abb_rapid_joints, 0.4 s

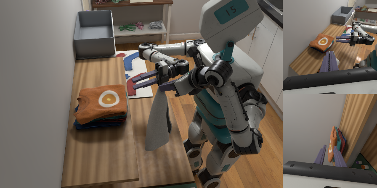R joints 84 24 -78 137 5 -108 -7, 500 -49 1227, 99 9 -9, -9 3 -100, 31. L joints 106 46 -40 79 112 -105 -12, 467 205 1398, 32 -69 -65, -90 -43 0, 4. Torso joints 401. Base. Camera 777 872 2006, -24 -71 -66, -95 32 0
T_ROB_R: MoveAbsJ [83.6,24.4,-78.4,137.5,4.8,-108.4,-7.3], vmax, fine, tool0;
T_ROB_R: g_MoveTo 31.1;
T_ROB_L: MoveAbsJ [106.0,46.1,-40.4,78.7,111.9,-104.6,-12.0], vmax, fine, tool0;
T_ROB_L: g_MoveTo 3.8;
Set_torso [401.2];
Set_base [0.0,0.0,0.0];

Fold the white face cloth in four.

T_ROB_R: MoveAbsJ [83.6,24.2,-78.4,137.6,4.7,-108.6,-7.3], vmax, fine, tool0;
T_ROB_L: MoveAbsJ [106.0,46.2,-40.3,78.8,112.1,-104.6,-11.9], vmax, fine, tool0;
T_ROB_L: g_MoveTo 1.2;
Set_base [-46.3,1.5,-3.4];
